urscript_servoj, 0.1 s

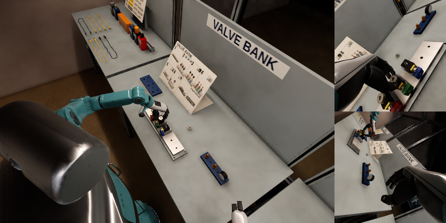R joints 7 28 8 111 71 -63 -59, 480 -260 172, 50 19 -85, 45 78 44, 30, tips 15 24 125, 24 69 125, 6 69 125. L joints 14 52 -15 109 48 -64 9, 458 333 107, -1 0 -100, -96 29 1, 20, tips 14 -29 125, 24 -64 125, 6 -64 126. Torso joints 408. Base. Camera 182 -229 977, 30 53 -79, 87 -49 0
servoj([0.1208, 0.4942, 0.1442, 1.9404, 1.2409, -1.0996, -1.0371]) # right
rq_move(176) # right
set_thumb([0.015, 0.024, 0.125]) # right
set_index([0.024, 0.069, 0.125]) # right
set_middle([0.006, 0.069, 0.125]) # right
servoj([0.2377, 0.9027, -0.2670, 1.9058, 0.8453, -1.1088, 0.1539]) # left
rq_move(201) # left
set_thumb([0.014, -0.029, 0.125]) # left
set_index([0.024, -0.064, 0.125]) # left
set_middle([0.006, -0.064, 0.126]) # left
set_torso([0.408])
set_base([0.000, 0.000, 0.0000])

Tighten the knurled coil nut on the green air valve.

rq_move(175) # right
set_thumb([0.015, 0.024, 0.124]) # right
set_index([0.024, 0.069, 0.126]) # right
servoj([0.2259, 0.7448, -0.2591, 2.0117, 0.4047, -1.3696, 0.6671]) # left
rq_move(244) # left
set_thumb([0.015, -0.030, 0.124]) # left
set_index([0.023, -0.058, 0.125]) # left
set_middle([0.006, -0.062, 0.125]) # left
set_base([0.000, 0.000, 0.0001])
